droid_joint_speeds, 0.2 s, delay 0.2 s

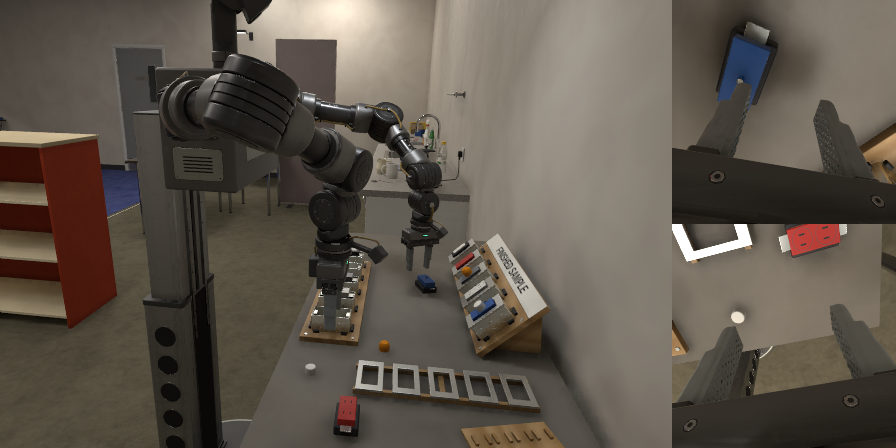R joints 101 56 -126 127 -65 -10 -24, 387 -363 208, 0 0 -100, 2 -100 0, 70. L joints 85 17 -127 74 -52 5 -89, 569 218 90, 0 0 -100, -86 -51 0, 51. Torso joints 931. Base. Camera 500 -1132 619, -14 95 -29, 99 15 2

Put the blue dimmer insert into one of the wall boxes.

[0.00, 0.01, 0.00, 0.00, 0.00, -0.01, 0.00, 0.36, -0.10, -0.06, -0.03, -0.26, 0.05, 0.07, -0.29, 0.54, 0.002, 0.000, 0.000, 0.00]
